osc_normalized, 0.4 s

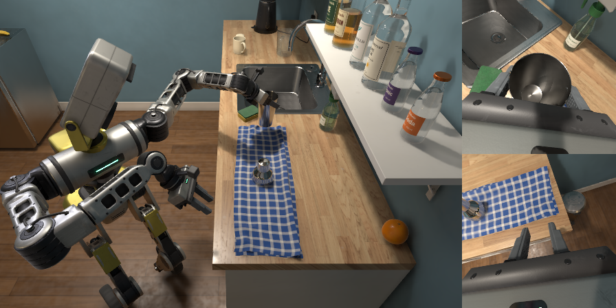R 423 139 1072, 50 43 -75, 65 -76 0, 35. L 202 686 1075, 13 75 -64, 98 -17 -1, 81. Camera 859 -202 1775, -52 52 -68, 71 71 0

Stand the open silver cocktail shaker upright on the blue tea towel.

[0.000, 0.000, 0.000, 0.000, 0.000, 0.000, 0.37, 0.327, -0.428, -0.032, 0.001, -0.003, -0.245, -0.13]
